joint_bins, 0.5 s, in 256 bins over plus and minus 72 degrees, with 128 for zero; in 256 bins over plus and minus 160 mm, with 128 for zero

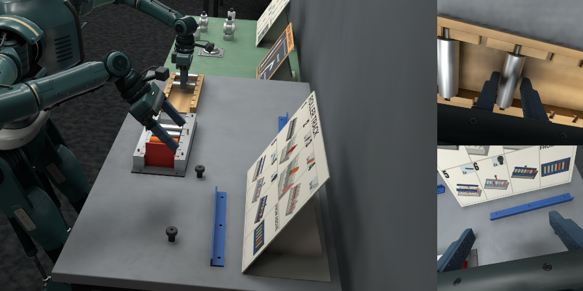R joints 89 82 -81 128 -118 68 -128, 475 -328 218, 68 0 -73, 1 -100 1, 110. L joints 76 76 -91 106 83 -77 32, 402 390 33, 0 0 -100, 0 -100 0, 32. Torso joints 409. Base. Camera 634 -1520 858, -4 87 -49, 100 8 5

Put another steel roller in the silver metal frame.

128 128 128 128 128 128 128 255 128 128 128 128 128 128 128 27 128 128 128 128
